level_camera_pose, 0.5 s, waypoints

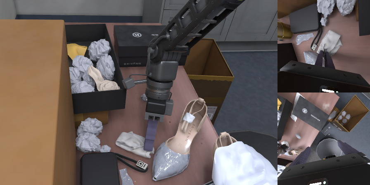R 301 224 858, 0 100 0, 57 0 82, 110. L 85 578 439, -5 92 -40, 12 40 91, 10. Camera 600, 7 66 75, 100 -10 0
R575556464500600500557500582110 L521644360495592460512540591010

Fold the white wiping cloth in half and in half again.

L521645359499600493513507599005
